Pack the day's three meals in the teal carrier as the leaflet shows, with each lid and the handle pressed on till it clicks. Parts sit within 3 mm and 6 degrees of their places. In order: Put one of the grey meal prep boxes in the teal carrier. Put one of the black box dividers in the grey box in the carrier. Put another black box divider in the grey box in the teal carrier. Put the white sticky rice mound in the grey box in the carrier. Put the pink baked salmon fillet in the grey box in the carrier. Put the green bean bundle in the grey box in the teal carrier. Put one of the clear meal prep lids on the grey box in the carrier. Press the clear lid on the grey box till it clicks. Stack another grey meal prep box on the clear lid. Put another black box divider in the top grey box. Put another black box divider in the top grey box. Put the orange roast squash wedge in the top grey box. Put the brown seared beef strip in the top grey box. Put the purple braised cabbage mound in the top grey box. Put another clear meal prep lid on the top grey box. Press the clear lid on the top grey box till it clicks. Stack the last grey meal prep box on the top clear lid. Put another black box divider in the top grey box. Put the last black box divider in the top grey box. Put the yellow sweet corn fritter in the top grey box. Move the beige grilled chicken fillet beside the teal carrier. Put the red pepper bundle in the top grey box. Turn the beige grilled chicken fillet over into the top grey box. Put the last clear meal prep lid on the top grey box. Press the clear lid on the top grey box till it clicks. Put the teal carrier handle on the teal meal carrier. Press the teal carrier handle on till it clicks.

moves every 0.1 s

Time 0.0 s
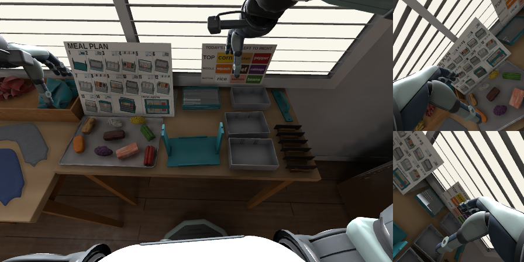C555 R525556342500600499492501600081t513490603i518589604m503589605r489590602e574501266 L422558322500600501508501400081t513510603i518411604m503411605r489410602e395520240 E496555

R501499499 L501499499
R501502499 L501502499
R501508499e500509501 L501508499e500508501
R501516499e500518501 L501516499e501517501
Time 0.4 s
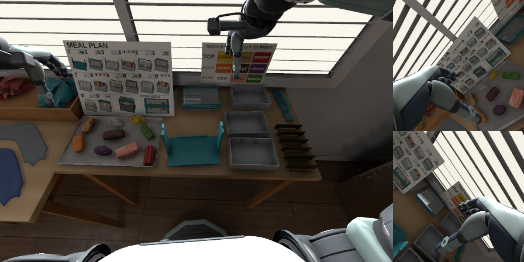C555 R525556342500600499492501600081t513490603i518589604m503589605r489590602e574500267 L422559322500600501508500400081t513510603i518411604m503411605r489410602e395519240 E496555

R501523499e500523501 L501522499e500522501
R501526499e501523502 L501525499e499523501
R501524499e501522502 L501523498e499522501
R501521498e500521501 L501521498e500521501
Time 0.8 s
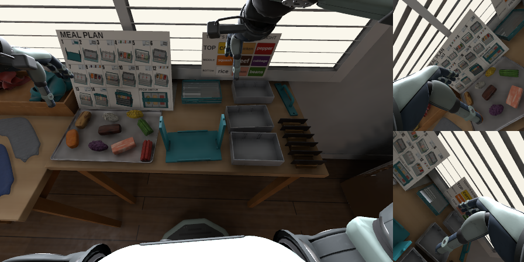C555 R525558342500600499492501600081t513490603i518589604m503589605r489590602e574501267 L422560322500600500508500400081t513510603i518411604m503411605r489410602e395520240 E496555

R501519498e499520500 L501519499e501520501
R501519499e499521500 L501519499e501520501
R501518499e499521501 L501518499e501520501
R501514499e498520499 L501513499e503518501
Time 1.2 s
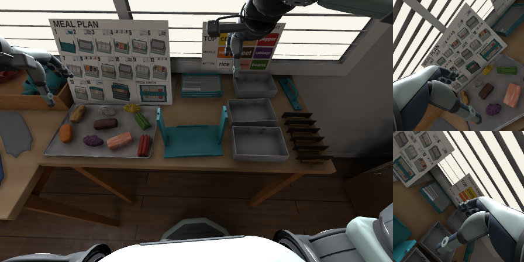C555 R525557342500600499492501600081t513490603i518589604m503589605r489590602e574501267 L422559322500600500508500400081t513510603i518411604m503411605r489410602e395520240 E496555

L501505499
hold
hold
hold
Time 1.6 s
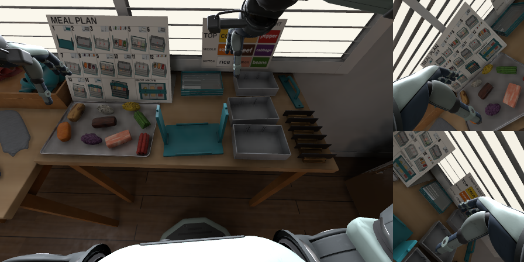C555 R525556342500600499492501600081t513490603i518589604m503589605r489590602e574501266 L422558322500600501508501400081t513510603i518411604m503411605r489410602e396520240 E496555

hold
hold
Rr500499500 L501500499
Ri501500500m501500500r500483501
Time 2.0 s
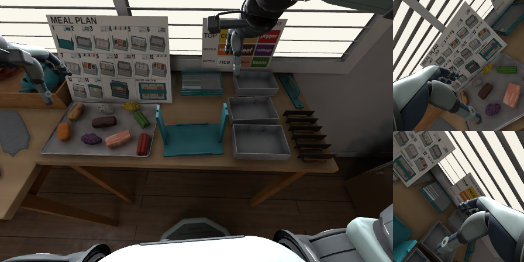C555 R525556342500600499492501600081t513490603i518589604m503589605r489589602e574501266 L422558322500600500508500400081t513510603i518411604m503411605r489410602e395520240 E496555

Ri502500500r501456489
Rm502500500r502447464
Rr502464455
Rr501487465
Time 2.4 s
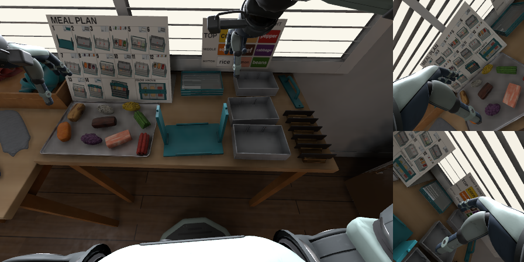C555 R525556342500600499492501600081t513490603i520589604m505589605r491534565e574501266 L422558322500600500508500400081t513510603i518411604m503411605r489410602e395520240 E496555

hold
Rr500500495
L501498500
L500492507500499500500
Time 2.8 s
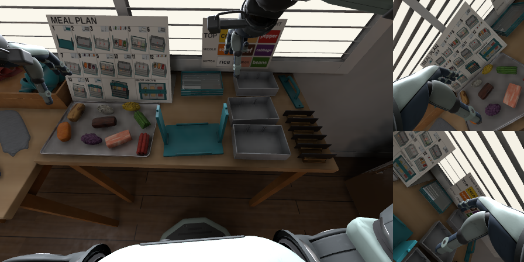C555 R525556342500600499492501600081t513489603i520589604m505589605r491534556e574501266 L422558323500600500508500400081t513510603i518411604m503411605r489410602e396520240 E496555

L500485517500498500500
L499479527500497500500
L498473533500496501500
L498471535500495501500
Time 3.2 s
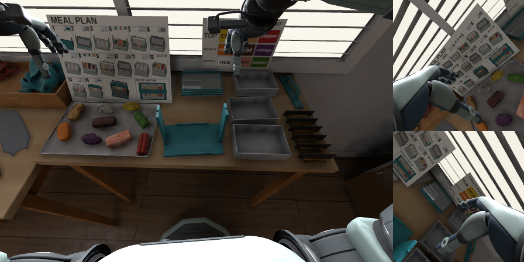C555 R525556342500600499492501600081t513489603i520589604m505589605r491534556e574501266 L421548335500600500513500401081t513510603i518411604m503411605r489410602e404513247 E496555

L498472533500496500500
L498477526500497500500
L499484518
L500491509501498501500
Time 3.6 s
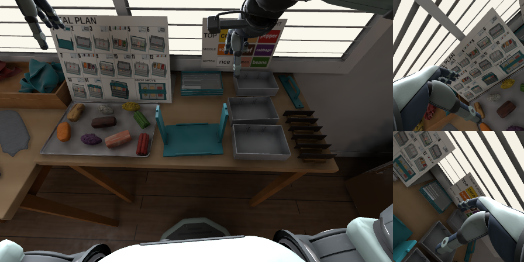C555 R525556342500600499492501600081t513489603i520589604m505589605r491534556e574501266 L420540345500600499517499402081t513510603i518411604m503411605r489410602e417508257 E496555

L500496502501499500500
hold
hold
hold
hold
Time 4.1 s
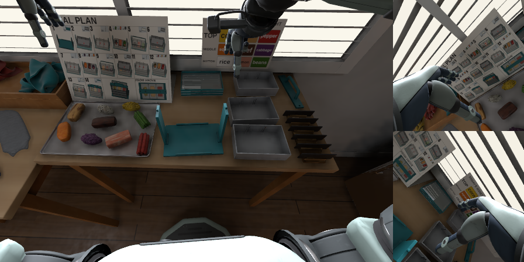C555 R525556342500600499492501600081t513489603i520589604m505589605r491534556e574501266 L420539345500600500518500402081t513510603i518411604m503411605r489410602e418508258 E496555

hold
L501499498
hold
hold
hold
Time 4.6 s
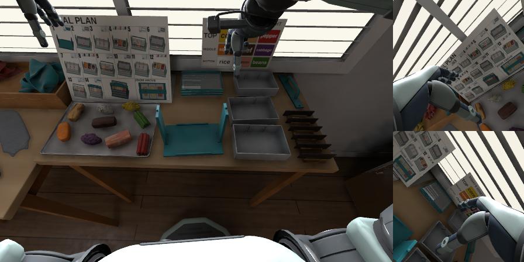C555 R525556342500600499492501600081t513489603i520589604m505589605r491534556e574501266 L420539345500600500518500402081t513510603i518411604m503411605r489410602e418508258 E496555

B499502497
B496508486
B491517471
B486525457
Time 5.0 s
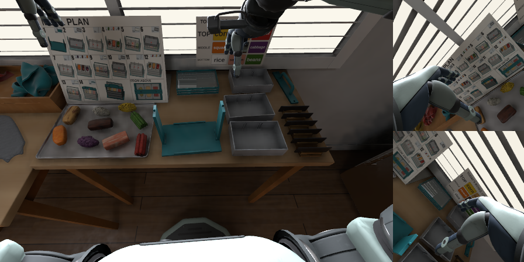C555 R525556342500600499492501600081t513489603i520589604m505589605r491534556e573501267 L420539345500600500518500402081t513510603i518411604m503411605r489410602e417508256 E496555

B483532446
B481538436
B480542430
B479544427
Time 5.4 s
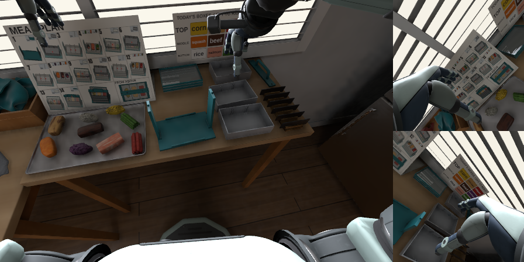C555 R525556342500600499492501600081t513489603i520589604m505589605r491534556e574501270 L420539345500600500518500402081t513510603i518411604m503411605r489410602e419508257 E496555

L499501500 B479544427
B480541431
B482536439
B485530449
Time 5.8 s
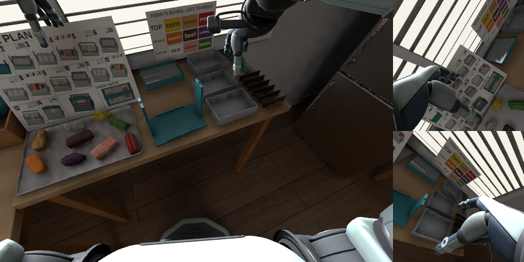C555 R525556342500600499492501600081t513489603i520589604m505589605r491534556e575501269 L420539345500600500518500402081t513510603i518411604m503411605r489410602e419508258 E496555

B488523461
B493514476
hold
hold
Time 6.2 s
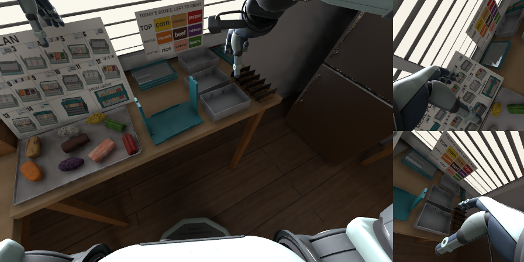C555 R525556342500600499492501600081t513489603i520589604m505589605r491534556e574502267 L420540346500600500518500402081t513510603i518411604m503411605r489410602e419508259 E496555

hold
hold
hold
hold
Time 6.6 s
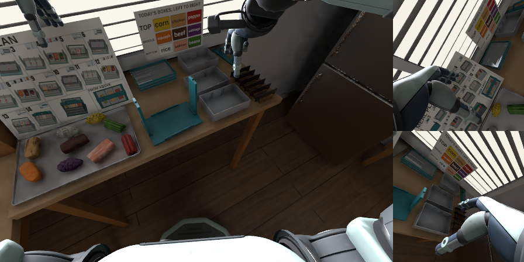C555 R525556342500600499492501600081t513489603i520589604m505589605r491534556e574501266 L420539345500600500518500402081t513510603i518411604m503411605r489410602e418508258 E496555

hold
hold
hold
hold
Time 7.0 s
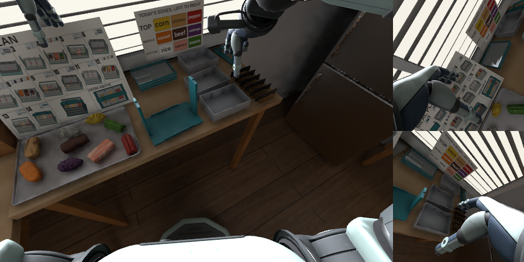C555 R525556342500600499492501600081t513489603i520589604m505589605r491534556e574501266 L420539345500600500518500402081t513510603i518411604m503411605r489410602e418508258 E496555

R504510501502497500500t500502501i500495501m500498500
R507523505504494501500t500505501i500492501m500494500
R510535508506491502500t500508501i500490501m500491500
R513543510508490503500t500511501i500490500m500490500
